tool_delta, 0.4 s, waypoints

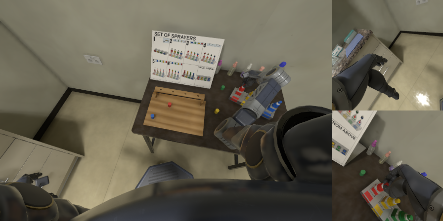R 458 617 499, 1 100 6, 20 -6 98, 2, tips 16 40 123, 23 56 125, 5 58 125, -10 43 56, -22 42 51. L -452 579 -13, 0 100 0, 79 0 -61, 96, tips 15 12 123, 21 -106 124, 4 -106 125, -13 -107 122, -28 -104 102. Base. Camera 743, 0 88 47, 100 0 0

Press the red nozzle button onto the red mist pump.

R500500502500500500498t500517492i498491496m500490495r500500500l501499501 L500500500 B500500500
